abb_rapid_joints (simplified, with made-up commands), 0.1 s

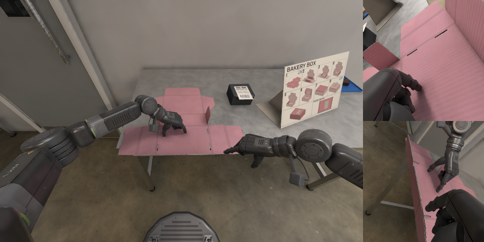R joints 9 73 -25 129 85 -45 -27, 326 -217 892, 8 12 -99, 45 88 15, 65, tips 15 -7 124, 15 101 125, 6 44 74, -10 41 66, -22 39 60. L joints 62 26 -75 77 86 -55 -39, 498 32 815, 0 0 -100, -19 98 0, 62, tips 15 5 124, 15 -100 125, 6 -44 74, -10 -40 66, -22 -39 59. Torso joints 309. Base. Head 0 48. Camera 79 -1 1397, 65 0 -76, 0 -100 0
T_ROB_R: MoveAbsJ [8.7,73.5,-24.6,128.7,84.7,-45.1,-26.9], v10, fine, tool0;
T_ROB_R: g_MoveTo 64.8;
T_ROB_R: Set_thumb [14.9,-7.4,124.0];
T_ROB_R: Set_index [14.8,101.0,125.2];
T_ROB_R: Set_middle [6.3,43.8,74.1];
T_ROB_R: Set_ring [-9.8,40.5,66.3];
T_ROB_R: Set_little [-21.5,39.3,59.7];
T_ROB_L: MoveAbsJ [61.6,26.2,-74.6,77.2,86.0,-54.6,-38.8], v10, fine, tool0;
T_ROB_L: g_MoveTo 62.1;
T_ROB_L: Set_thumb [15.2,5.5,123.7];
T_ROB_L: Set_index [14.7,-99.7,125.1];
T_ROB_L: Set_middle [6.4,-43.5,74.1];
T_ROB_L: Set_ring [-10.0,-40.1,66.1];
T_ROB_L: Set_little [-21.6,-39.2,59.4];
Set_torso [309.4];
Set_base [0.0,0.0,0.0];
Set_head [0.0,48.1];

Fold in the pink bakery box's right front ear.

T_ROB_R: MoveAbsJ [7.6,72.9,-25.9,121.3,96.4,-49.3,-48.7], v300, fine, tool0;
T_ROB_R: g_MoveTo 65.1;
T_ROB_R: Set_thumb [15.0,-7.5,124.0];
T_ROB_R: Set_index [14.8,100.9,125.2];
T_ROB_R: Set_middle [6.3,43.7,74.1];
T_ROB_R: Set_ring [-9.8,40.5,66.4];
T_ROB_R: Set_little [-21.3,39.3,59.7];
T_ROB_L: MoveAbsJ [61.9,24.9,-76.7,75.3,83.8,-55.9,-37.4], v150, fine, tool0;
T_ROB_L: g_MoveTo 47.0;
T_ROB_L: Set_thumb [15.2,4.6,123.9];
T_ROB_L: Set_index [15.6,-88.0,127.2];
T_ROB_L: Set_middle [6.4,-43.7,74.0];
T_ROB_L: Set_ring [-10.0,-40.1,66.0];
T_ROB_L: Set_little [-21.2,-39.1,59.4];
Set_base [0.2,0.2,0.0];
Set_head [-0.2,47.9];
